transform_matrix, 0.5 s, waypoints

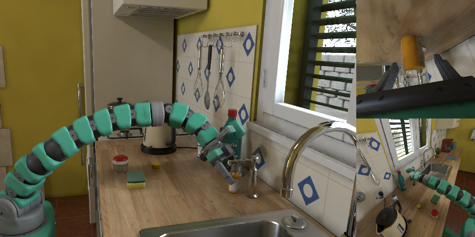R 790 -241 58, 43 -57 -70, 79 61 -1, 79. Camera 291 -1172 496, 28 94 -22, 96 -28 3
matrix: -0.430 0.793 0.432 0.790 0.553 0.609 -0.568 -0.241 -0.714 -0.006 -0.700 0.058; gripper: 0.079

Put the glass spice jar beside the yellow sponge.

matrix: -0.429 0.792 0.434 0.790 0.552 0.610 -0.568 -0.240 -0.715 -0.004 -0.699 0.058; gripper: 0.032
